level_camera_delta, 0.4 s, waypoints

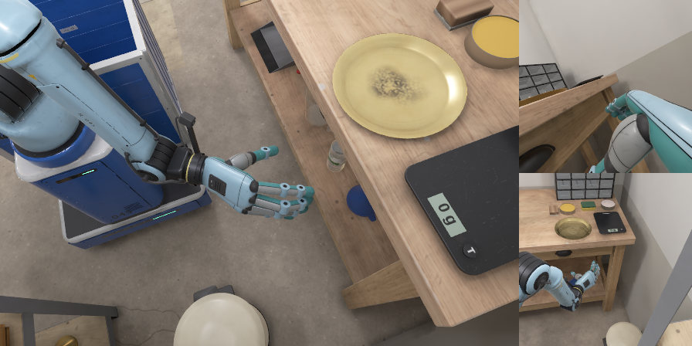R 18 612 272, 87 37 32, 44 -32 -84, 114, tips 18 -13 147, 25 124 148, 5 125 150, -15 126 145, -33 121 123. Camera 1370, -6 91 40, 100 6 0

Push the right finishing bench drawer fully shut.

R473497490499500501500t500499500i500500500m500499500r500499500l500502499
